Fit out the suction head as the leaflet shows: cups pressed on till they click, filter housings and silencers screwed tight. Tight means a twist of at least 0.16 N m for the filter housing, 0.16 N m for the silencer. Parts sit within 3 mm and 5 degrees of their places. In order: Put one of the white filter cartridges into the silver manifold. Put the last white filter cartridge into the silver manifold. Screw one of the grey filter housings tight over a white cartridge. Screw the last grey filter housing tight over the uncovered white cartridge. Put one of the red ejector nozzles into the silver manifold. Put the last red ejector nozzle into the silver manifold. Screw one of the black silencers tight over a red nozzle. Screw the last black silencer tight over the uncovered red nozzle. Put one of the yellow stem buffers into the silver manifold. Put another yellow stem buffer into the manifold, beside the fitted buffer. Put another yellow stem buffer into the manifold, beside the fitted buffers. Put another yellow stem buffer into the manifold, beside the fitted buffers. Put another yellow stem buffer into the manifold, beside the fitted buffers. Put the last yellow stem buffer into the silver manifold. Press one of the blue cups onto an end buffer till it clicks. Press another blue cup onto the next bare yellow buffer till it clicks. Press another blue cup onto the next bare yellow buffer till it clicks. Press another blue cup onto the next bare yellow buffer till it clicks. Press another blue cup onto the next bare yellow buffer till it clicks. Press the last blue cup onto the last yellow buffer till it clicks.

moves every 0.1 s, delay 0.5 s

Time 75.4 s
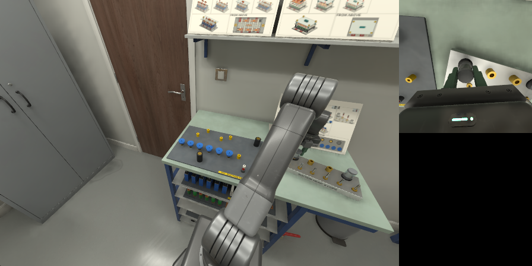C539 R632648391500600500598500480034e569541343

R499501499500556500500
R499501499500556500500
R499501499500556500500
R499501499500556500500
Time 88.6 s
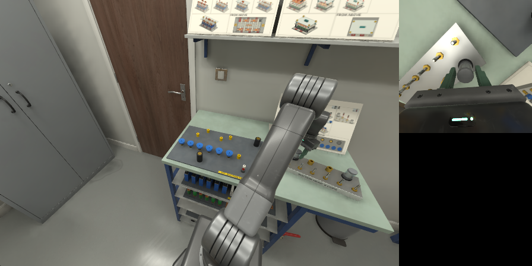C539 R632649391500600500457500590046e569541343

hold
hold
hold
hold
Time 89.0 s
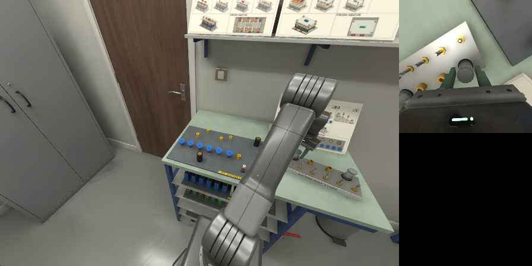C539 R632649391500600500444500583046e569541343

R499499499500511500500
R499499499500524500500
R499499500500538500500
R498499500500549500500
R498499500500553499500
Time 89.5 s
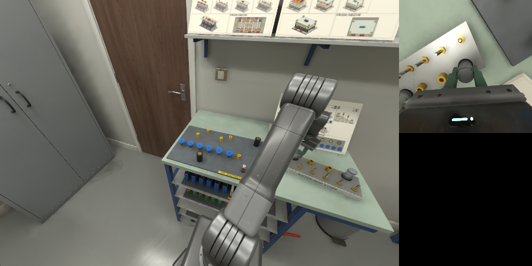C539 R632649391500600500444500583034e569541343

R499499500500554500500
R499499500500555500500
R499499500500555500500
R499499500500555500500
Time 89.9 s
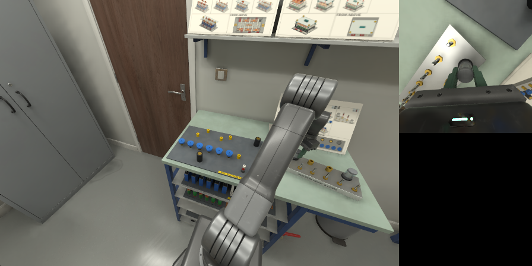C539 R632649391500600500484500599034e569541343

R499499500500555500500
R499499500500554500500
R499499500500554500500
R499499500500555500500
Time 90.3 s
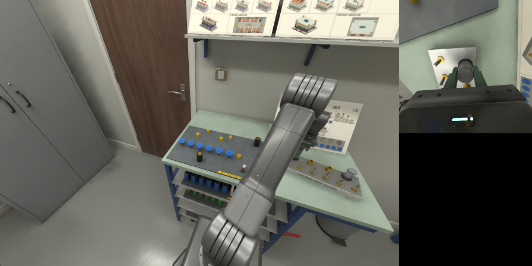C539 R632649391500600500562500579034e569541343

R499499500500555500500
R499499500500555500500
R499499500500555500500
R499499500500554500500
